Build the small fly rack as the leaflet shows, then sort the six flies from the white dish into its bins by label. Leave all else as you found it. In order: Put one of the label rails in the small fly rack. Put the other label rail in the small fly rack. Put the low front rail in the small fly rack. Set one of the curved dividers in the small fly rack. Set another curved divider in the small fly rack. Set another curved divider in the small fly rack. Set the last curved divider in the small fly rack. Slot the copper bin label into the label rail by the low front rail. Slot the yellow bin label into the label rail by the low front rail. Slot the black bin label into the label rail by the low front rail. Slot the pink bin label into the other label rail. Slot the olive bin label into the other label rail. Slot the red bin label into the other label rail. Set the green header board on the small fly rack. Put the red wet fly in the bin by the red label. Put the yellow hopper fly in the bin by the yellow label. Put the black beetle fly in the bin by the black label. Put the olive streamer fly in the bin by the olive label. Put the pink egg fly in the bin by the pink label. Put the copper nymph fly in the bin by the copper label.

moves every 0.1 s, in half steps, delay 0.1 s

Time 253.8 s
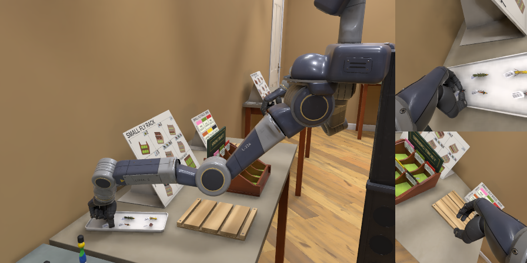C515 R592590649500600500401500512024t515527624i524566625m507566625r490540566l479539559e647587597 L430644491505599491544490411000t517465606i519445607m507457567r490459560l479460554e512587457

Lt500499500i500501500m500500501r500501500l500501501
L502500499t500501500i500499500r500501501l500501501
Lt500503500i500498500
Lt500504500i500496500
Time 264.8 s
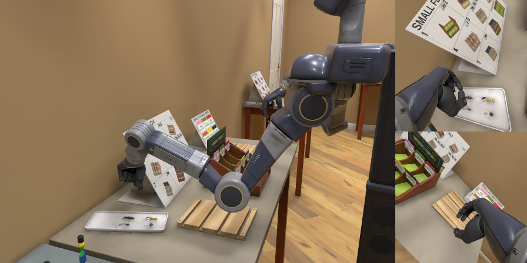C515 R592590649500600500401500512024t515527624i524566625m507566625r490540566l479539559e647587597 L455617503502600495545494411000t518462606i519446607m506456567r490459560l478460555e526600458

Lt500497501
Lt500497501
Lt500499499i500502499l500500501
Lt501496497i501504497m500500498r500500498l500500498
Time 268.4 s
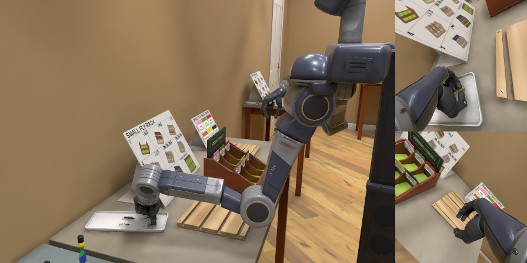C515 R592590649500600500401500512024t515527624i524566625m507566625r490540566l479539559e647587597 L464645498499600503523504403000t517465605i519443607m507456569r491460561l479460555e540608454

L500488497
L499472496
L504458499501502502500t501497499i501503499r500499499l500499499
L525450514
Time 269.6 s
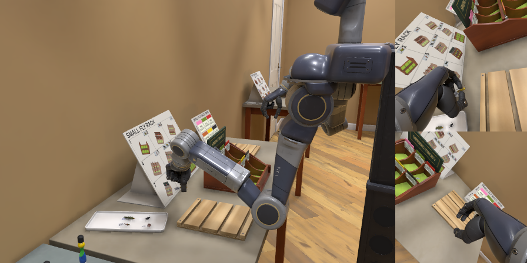C515 R592590649500600500401500512024t515527624i524566625m507566625r490540566l479539559e647587597 L490624517494600502516503401000t518465606i519444608m507456566r490458558l478459553e551612457

L583476558500508503500
L580474557500506503500
L579472559500506503500
L579472559500506503500
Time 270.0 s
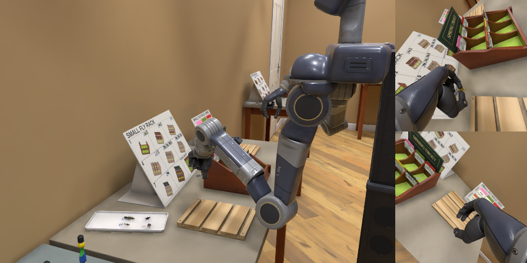C515 R592590649500600500401500512024t515527624i524566625m507566625r490540566l479539559e647586597 L508618531492600502511503401000t518465606i519444608m507456566r490458558l478459553e555612458

L579472556501506504500
L578472554501508504500
L579472553500508503500
L581472555498506504500
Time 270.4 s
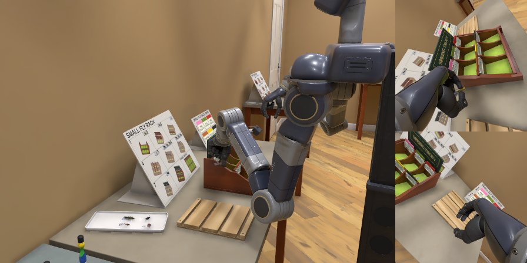C515 R592590649500600500401500512024t515527624i524566625m507566625r490540566l479539559e647587597 L525612544488599502506502400000t518465606i519444608m507456566r490458558l478459553e552611463

L582474556498506504500
L580478557500506503500
L582484556500506503500
L581498555501508504500
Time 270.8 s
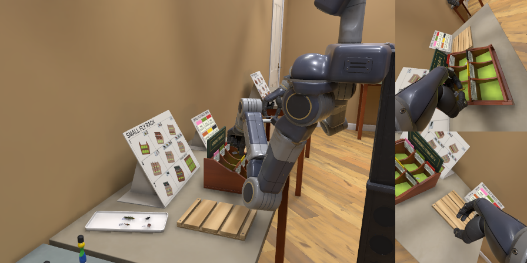C515 R592590649500600500401500512024t515527624i524566625m507566625r490540566l479539559e647587597 L545606559485599500501501400000t518465606i519444608m507456566r490458558l478459553e546606477

L574516549501506504500e499486538
L554542535500504503500
L529564518
L511576504
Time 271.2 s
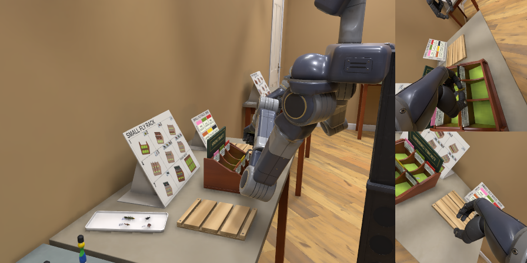C515 R592590649500600500401500512024t515527624i524566625m507566625r490540566l479539559e647587597 L559613569482598500497499400000t518465606i519444608m507456566r490458558l478459553e547606481

L503576498
L500558497t500497500i500504498
L500534497
L500516497
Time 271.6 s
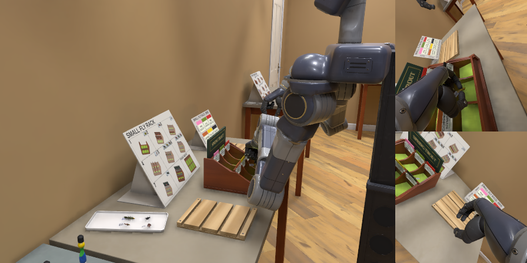C515 R592590649500600500401500512024t515527624i524566625m507566625r490540566l479539559e647587597 L560627569483598500497500400000t518465606i519444608m507456566r490458558l478459553e551609474

hold
hold
hold
hold
L499504498
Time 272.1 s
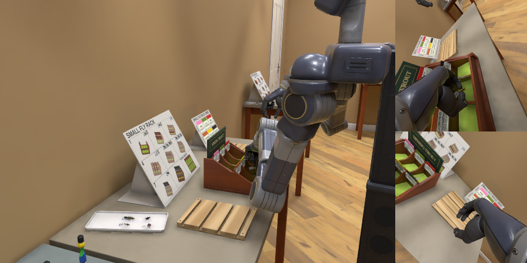C515 R592590649500600500401500512024t515527624i524566625m507566625r490540566l479539559e647587597 L560628569483598500496500400000t518465607i519444608m507456566r490458558l478459553e551609474

L499510498
L499518498
L500524500
L500520500
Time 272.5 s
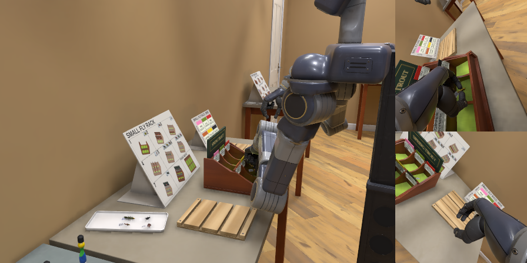C515 R592590649500600500401500512024t515527624i524566625m507566625r490540566l479539559e647587597 L560632570483599500496500400000t518465607i519444608m507456566r490458558l478459553e552610472

L500514500i501502499
L502508499t500499500i500501500
Lt500501500i500499500
Lt500503500i499498500
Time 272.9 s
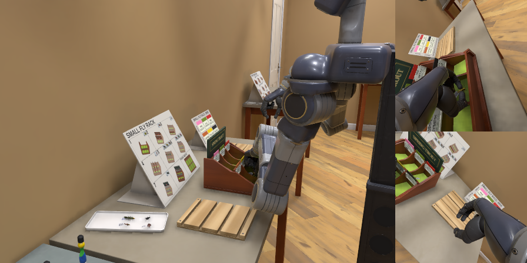C515 R592590649500600500401500512024t515527624i524566625m507566625r490540566l479539559e647587597 L560634570483598500497500400000t518465607i519444608m507456566r490458558l478459553e552610472

Lt500504500i499495500
Lt500502500m500500504r500500502l500500502
hold
L500500497
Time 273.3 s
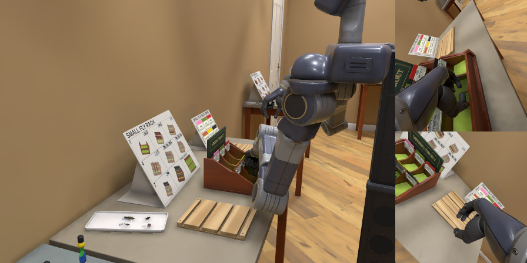C515 R592590649500600500401500512024t515527624i524566625m507566625r490540566l479539559e647587597 L560634570483599500496500400005t518468607i518439608m507456568r490458559l478459554e552610472

Lr500501502l500501501
hold
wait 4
L500488497
L500470497
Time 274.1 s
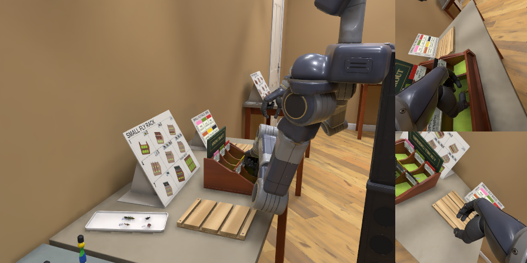C515 R592590649500600500401500512024t515527624i524566625m507566625r490540566l479539559e647587597 L560634570483599500497500400005t518468607i518439608m507456570r490459562l478460555e552610472

L500448497503502500500m500500501r500500501l501500501
L499430496t500501500i500499500m499500502r500500502l501501503
L485420486500498500500
L467422472499492498500m500500502r500500502l500501502
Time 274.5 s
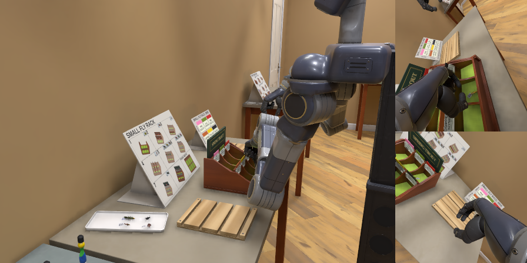C515 R592590649500600500401500512024t515527624i524566625m507566625r490540566l479539559e647587597 L559622569483598502496501400006t518468607i518438608m506456571r490459563l479460557e550608475

L442450453500488497500m500500502r500500502l500500502
L423478440502486496500m500500502
L412496436502484496500m500500502
L409502435502484496500
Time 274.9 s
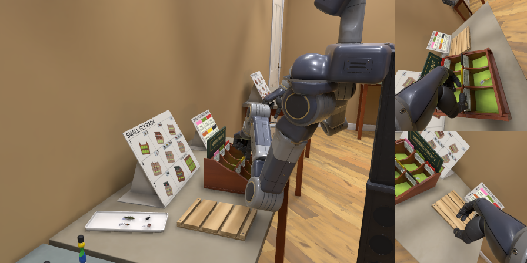C515 R592590649500600500401500512024t515527624i524566625m507566625r490540566l479539559e647587597 L545613559485599501505502400007t518469607i518437608m506457573r490459565l479461560e549609473

L409506438502484496500
L411508441500484497500
L413510440500484497500
L413510437502484496500
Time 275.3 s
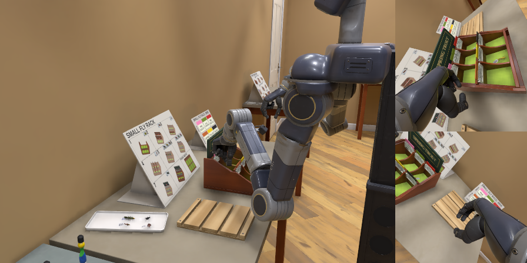C515 R592590649500600500401500512024t515527624i524566625m507566625r490540566l479539559e647587597 L525614546488599501518503402007t518469607i518437608m506457574r490459566l479461560e553611463

L412508436502482496500
L412508436502482496500
L412510436502484496500
L413510437500484497500
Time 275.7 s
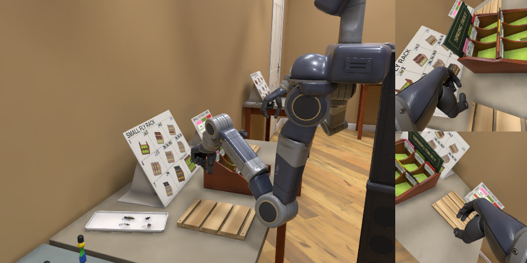C515 R592590649500600500401500512024t515527624i524566625m507566625r490540566l479539559e647587597 L506616532491600501530504405007t518469607i518437608m506457574r490459566l479461560e555612459

L412510439500484497500
L412510439502484496500
L413512437503484498500
L415512439503484498500
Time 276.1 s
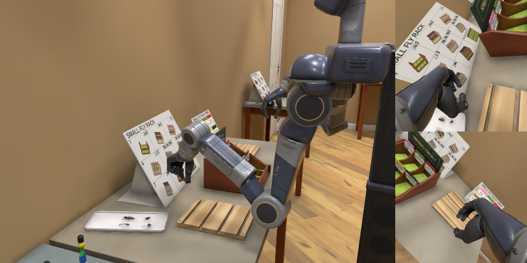C515 R592590649500600500401500512024t515527624i524566625m507566625r490540566l479539559e647587597 L486619519494600502542504409007t518469607i518437608m506457574r490459566l479461560e551612458

L415514439502482496500
L417516439500482497500e462486489
L416520441500484497500e460486487
L418530444503486498500
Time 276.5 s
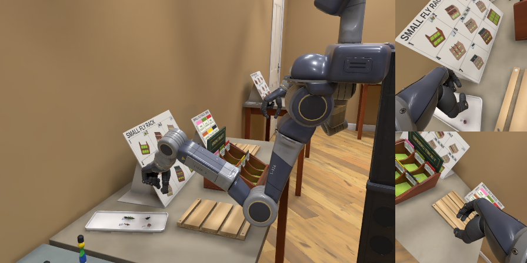C515 R592590649500600500401500512024t515527624i524566625m507566625r490540566l479539559e647587597 L467623506497600502553504415007t518469607i518437608m506457574r490459566l479461560e544609457

L442548459502490499500
L470562477500494500500
L492556489
L502538496
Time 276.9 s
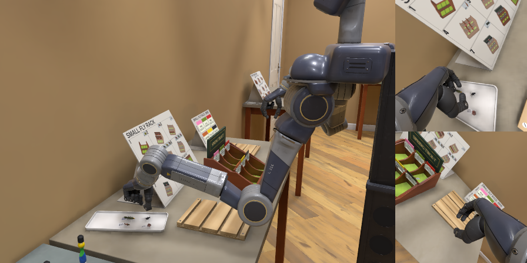C515 R592590649500600500401500512024t515527624i524566625m507566625r490540566l479539559e647587597 L456634499499600503559503419007t518469607i518437608m506457574r490459566l479461560e540608456

L504518499
L503504500
hold
hold
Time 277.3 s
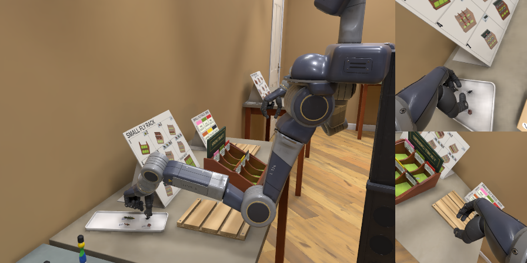C515 R592590649500600500401500512024t515527624i524566625m507566625r490540566l479539559e647587597 L456638499498600503559504419007t518469607i518437608m506457574r490459566l479461560e542609455

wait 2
L507504500
L513512500
L514522499500498500500
L512526499
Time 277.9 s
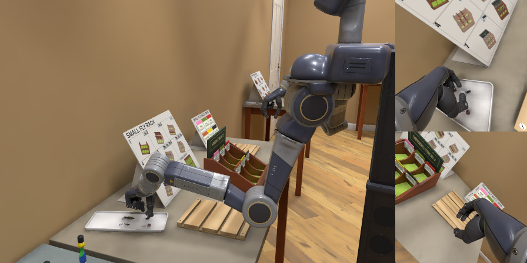C515 R592590649500600500401500512024t515527624i524566625m507566625r490540566l479539559e647587597 L458639499498600503559504419007t518469607i518437608m506457574r490459566l479461560e544610455

L507526500
L502520499t500496500i501505500
L500510497t500495500
L500504497i501506500
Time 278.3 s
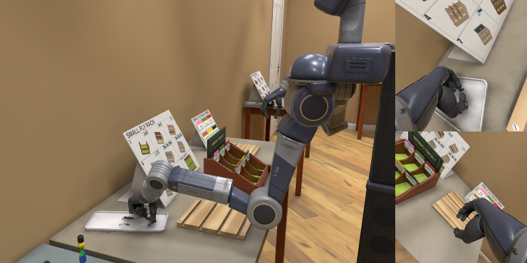C515 R592590649500600500401500512024t515527624i524566625m507566625r490540566l479539559e647587597 L459644499498600503559504420004t518467607i518440608m506457574r490459566l479461560e546610455

Li500505500
Li500505500
Lt500503499i500501499
Lt500500498i500502498m500500498r500500499l500500498
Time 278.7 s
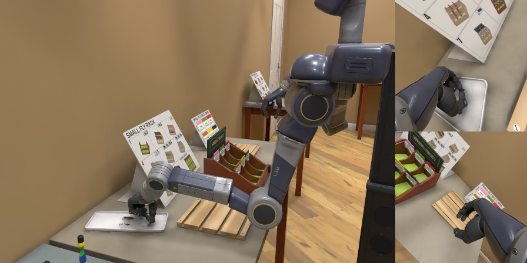C515 R592590649500600500401500512024t515527624i524566625m507566625r490540566l479539559e647587597 L459644499498600503559504420000t518464607i519445608m506457574r490459566l479461560e546610455

Lt500499498m500500497r500500497
Lt500497499m500500497l501500497
Li500502500m500500497r500500497
Lm500500497r500500497l501499498
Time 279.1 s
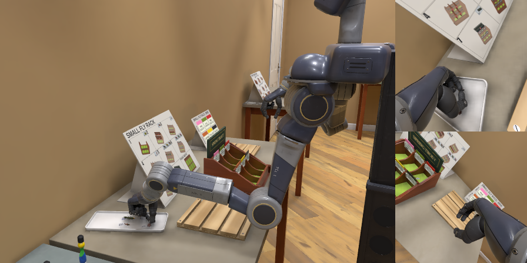C515 R592590649500600500401500512024t515527624i524566625m507566625r490540566l479539559e647587597 L459645499498600503559504420000t518465605i519445607m506456572r490459563l479461557e546610455

Lm500500497l500500498
L502494499i500503500m500500497r500499497l500500498
L502484499
L499468498t500497499m500499498l500499498
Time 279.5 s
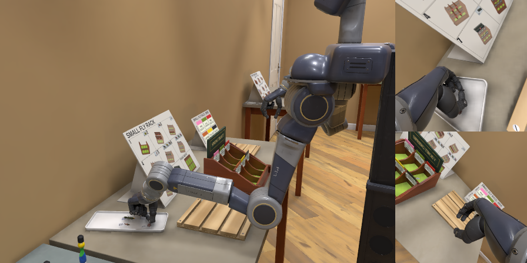C515 R592590649500600500401500512024t515527624i524566625m507566625r490540566l479539559e647587597 L459644499498600503560504420000t518465605i519446608m507456568r490459560l479460555e546610455

L504454499
L536448508
L569448519500498500500t501496499i501503498
L591458522499496498500
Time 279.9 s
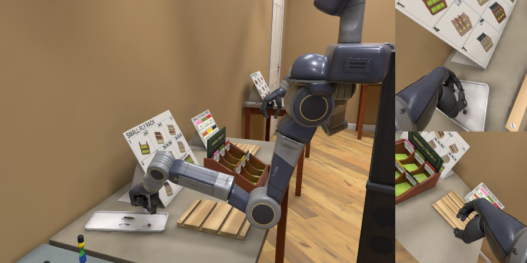C515 R592590649500600500401500512024t515527624i524566625m507566625r490540566l479539559e647587597 L464634501498600503560504420000t517465606i519446608m507455566r490459559l479459553e549611456

L601468525499496498500
L604478522499496498500
L606482521
L604482522499498498500
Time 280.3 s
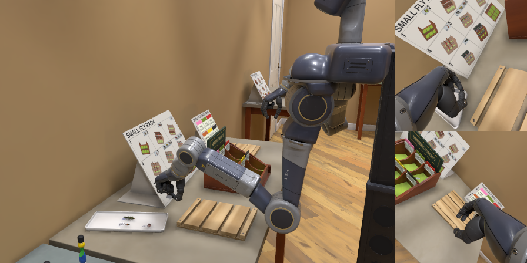C515 R592590649500600500401500512024t515527624i524566625m507566625r490540566l479539559e647587597 L486627506498600502563503422000t518464606i519446608m507455566r490459559l479459553e565614454

L602480523499496498500
L602482529500496497500
L601484535500496497500
L597484543499496498500
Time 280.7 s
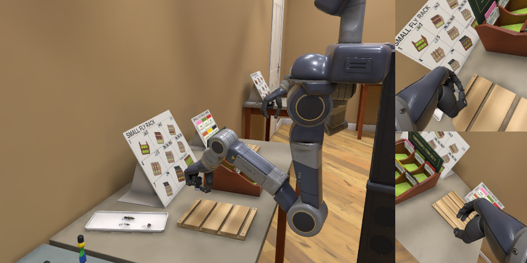C515 R592590649500600500401500512024t515527624i524566625m507566625r490540566l479539559e647587598 L509623513499600502565502424000t518464606i519446608m507455566r490459559l479459553e578613450

L593484551500496500500
L587482557500496500500
L583478561499496498500
L577478567499496498500
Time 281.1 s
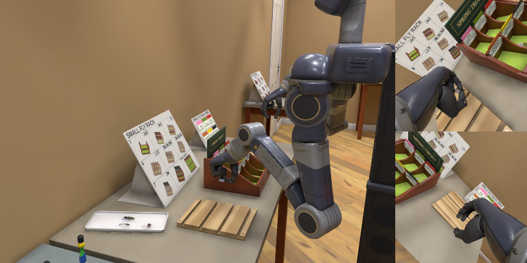C515 R592590649500600500401500512024t515527624i524566625m507566625r490540566l479539559e647587598 L529619525498600501567502426000t518464606i519446608m507455566r490459559l479459553e574613448

L571480572500496497500
L566480578500496497500
L559480583499496498500
L554482589500496500500
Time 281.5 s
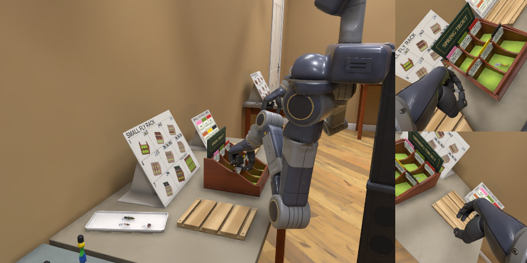C515 R592590649500600500401500512024t515527624i524566625m507566625r490540566l479539559e647587598 L545615542499600500569501428000t518464606i519446608m507455566r490459559l479459553e555612465

L552482593502496499500
L549480593500496497500
L547478593500496497500e482450603
L545484594502496499500
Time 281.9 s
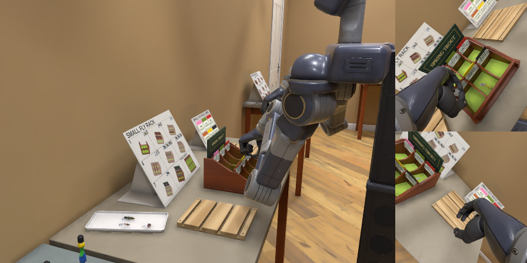C515 R592590649500600500401500512024t515527624i524566625m507566625r490540566l479539559e647587597 L555612560499600500572500430000t518464606i519446608m507455566r490459559l479459553e548605483

L544496592502496499500
L543514588
L537532577502498499500
L524556545
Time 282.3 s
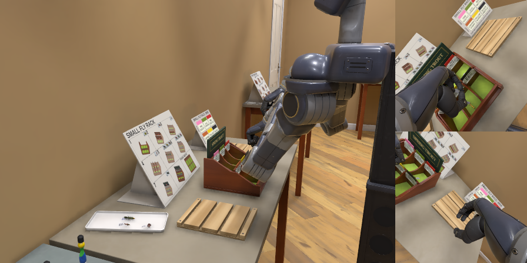C515 R592590649500600500401500512024t515527624i524566625m507566625r490540566l479539559e647587597 L565611581500600499574500432000t518464606i519446608m507455566r490459559l479459553e551595501

L508574514
L500564497
L498540494
L499520496
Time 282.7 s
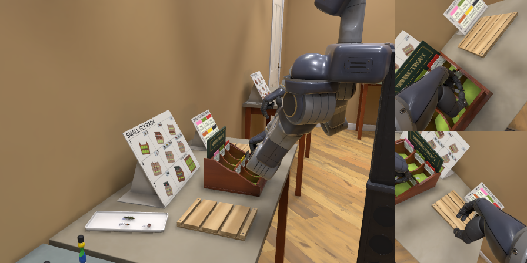C515 R592590649500600500401500512024t515527624i524566625m507566625r490540566l479539559e647587597 L568624588500600499574500433000t518464606i519446608m507455566r490459559l479459553e554595502

hold
hold
hold
hold
